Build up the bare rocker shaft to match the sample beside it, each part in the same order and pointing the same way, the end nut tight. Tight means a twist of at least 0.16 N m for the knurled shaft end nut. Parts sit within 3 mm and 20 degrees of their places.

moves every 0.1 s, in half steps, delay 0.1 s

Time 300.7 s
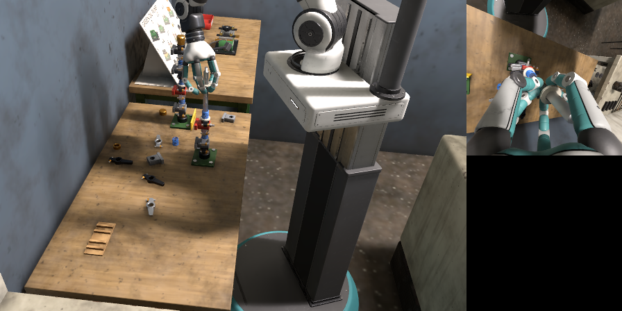C536 R485670557525587458433485428026t500483645i518494645m511516644r484521645l485495645e519529553

R501532502484500490500i501500500l499499500
R502530499r502498500
R504530498r502498500
R504528498r502497500
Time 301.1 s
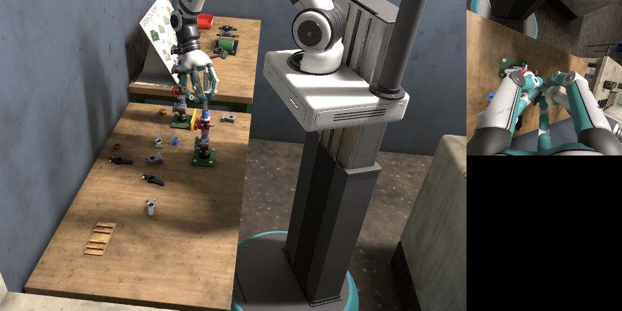C536 R485678558530581450432482429024t500482645i519494645m511516644r486519645l484494645e510539561

R502522499
R502514499t500498500i501500500m501501500r500499500l498500500
Rt500494500i505498500m503504500r498503500l493498500
R502496499t500489501i509497501m506508501r495507501l488497501
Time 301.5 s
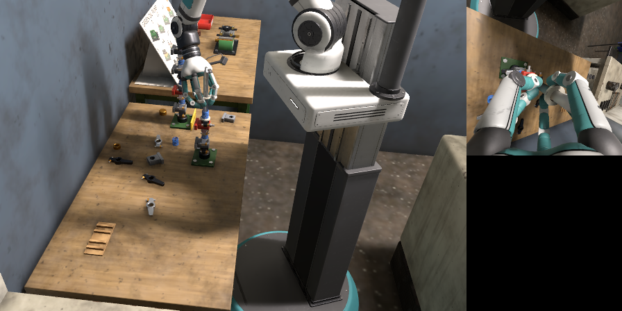C536 R485682558530581450432482429024t500481645i519494645m511516644r487517645l483494645e507542562

R502496499t500488501i511497501m507509502r494509501l487496501
R502500499t500491501m506507502r496506501
Rr498504501
hold
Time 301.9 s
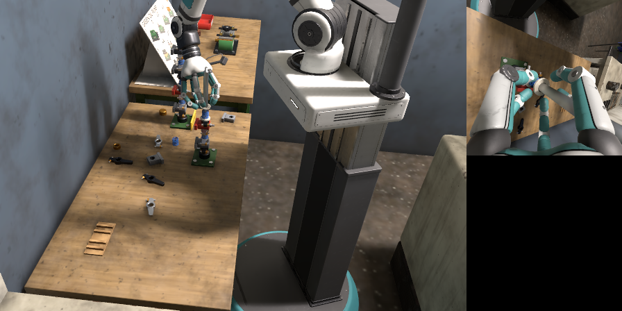C536 R485682557530581450432482429047t500468646i530490646m518525646r481525646l470490646e507542562

Rm501501500
hold
Rm500501500
hold
R504498498
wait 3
R500490504
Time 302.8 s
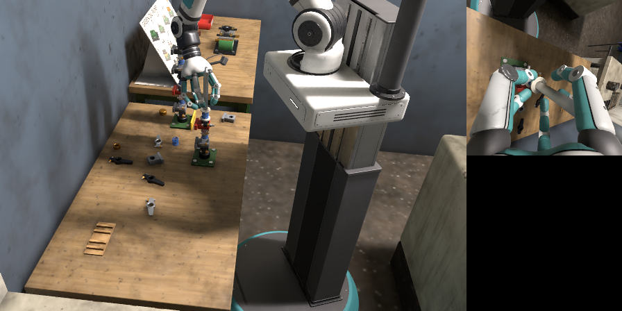C536 R485682557530581450432482429049t500467646i531490646m519527646r481527646l469490646e507542562

R498482510
R493470517
R485462523t500497500i503499500m502502500r498502500l498499500
R469454531505506497500t500496500i504499500m502503500r497503500l497499500
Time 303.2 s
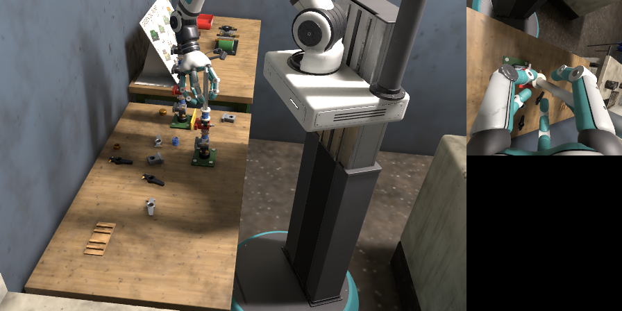C536 R483677560530581450432482429049t500467646i531490646m519527646r481527646l469490646e509540562

R451452536513516495500
R428472530527534491500
R408498518537552488500r500501500
R402524496541562488500
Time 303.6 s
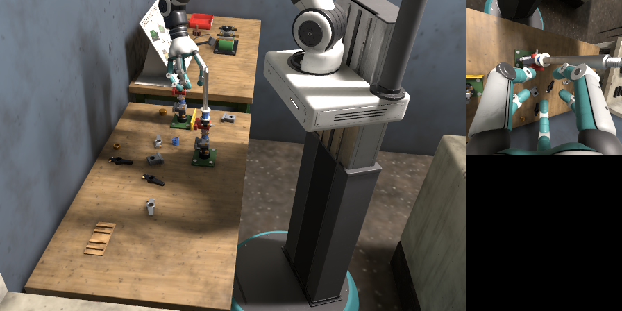C536 R470670567526587457419496442057t500463646i535489646m521529646r478529646l466489646e510538560

R409542479542566490500
R423556463540566495500
R436562454538566499500
R450564445533564503500
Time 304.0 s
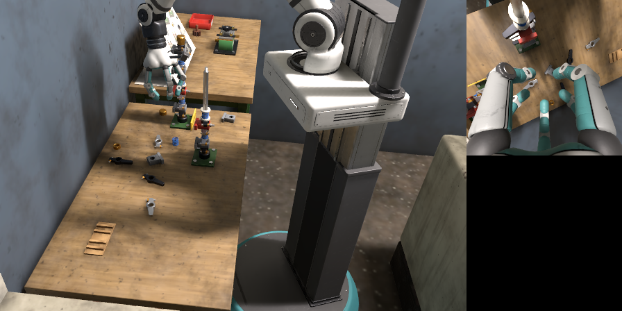C536 R450680563516596475402513489057t500463646i535489646m521530646r479530646l466489646e502542554

R460564439530562505500
R473560438526558507500
R481554440522554509500
R487550444519550511500
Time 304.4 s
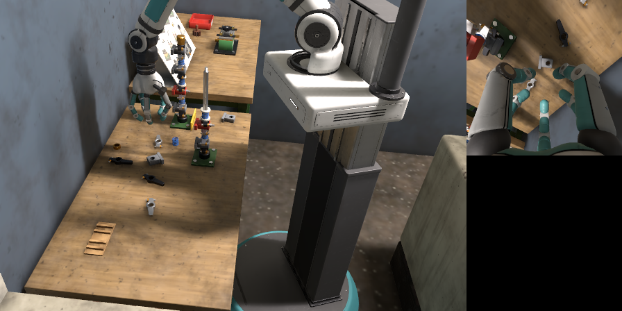C536 R441694550505600492407508536057t500463646i535489646m521530646r479530646l466489646e495547544

R491554437515554508500
R496562426506564504500
R500566421501568502500
R508562427500564500500
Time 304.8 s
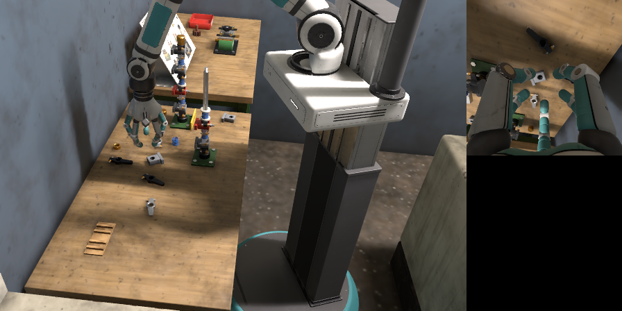C536 R439707536500600500431500572057t500463646i535489646m521530646r479530646l466489646e488553534

R511550443500552500500
R514536461498538501500
R511520478499524503500
R507508492498512501500
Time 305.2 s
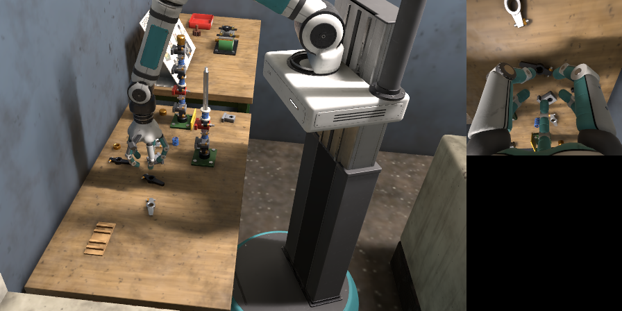C536 R441718524500600500460500592057t500463646i535489646m521530646r479530646l466489646e483561526

R504502498498504501500
hold
hold
hold
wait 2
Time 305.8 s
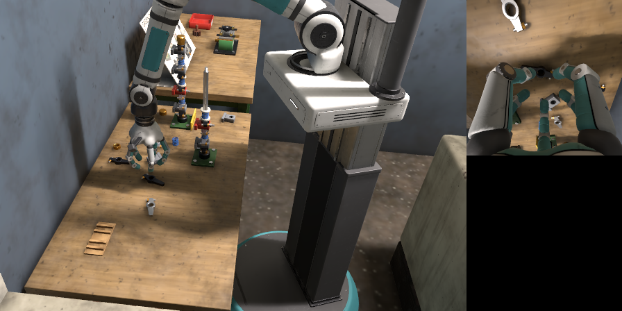C536 R441718524500600500463500593057t500463646i535489646m521530646r479530646l466489646e482562525

R501498502
hold
R501498502
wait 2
R501518502
R502540499
R502550499
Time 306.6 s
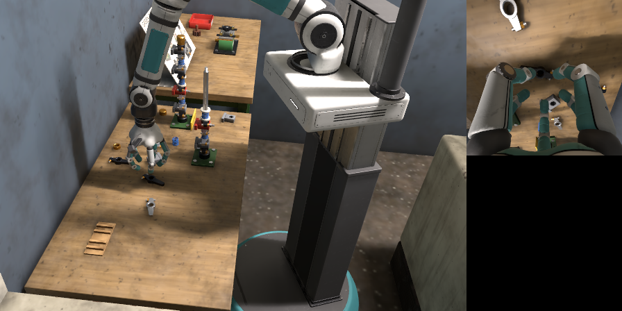C536 R441721524500600500463500593057t500463646i535489646m521530646r479530646l466489646e482563525

R500548500
R501542502
R503536501
R500524500
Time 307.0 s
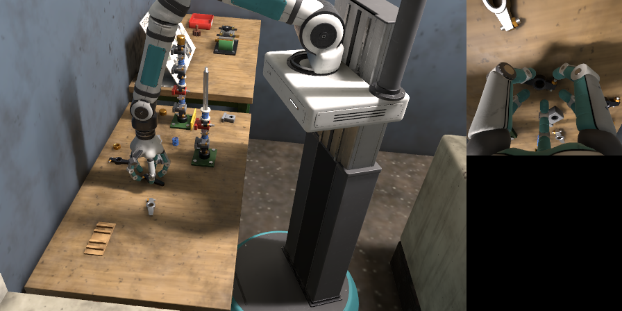C536 R441732524500600500463500593057t500463646i535489646m521530646r479530646l466489646e478573525

R500514500
hold
hold
Rt500501500i499500500m500499500r500499500l501500500
Rt500504500i496501500m498496500r502496500l504501500
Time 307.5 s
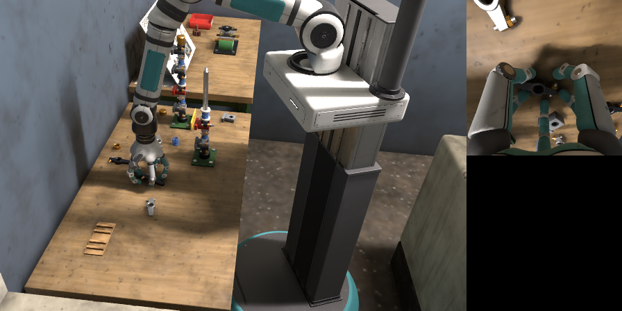C536 R441734524500600500463500593057t500463646i535489646m521529646r479530646l466489646e476576525

hold
Rt500504500i496501500m497497500r502497500l504502500
Rt500504500i496501500m497497500r503497500l504502500
Rt500504500i496501500m497497500r503497500l504502500
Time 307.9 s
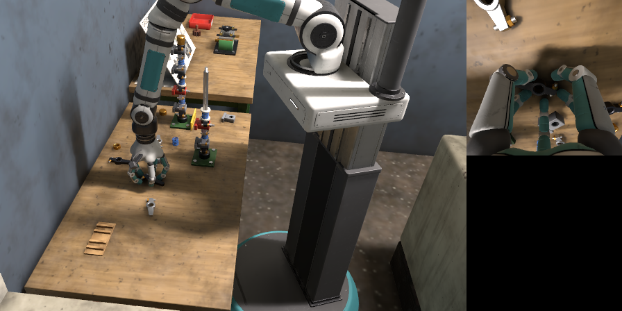C536 R441734524500600500463500593048t500468646i531490646m519526646r481526646l470490646e476576525

Rt500504500i496501500m498496500r502497500l504501500
Rt500504500i496501500m498496500r502496500l504501500
Rt500504500i496501500m501500500r502496500l500499500
Rt500499500i496501500r503497500l499500500
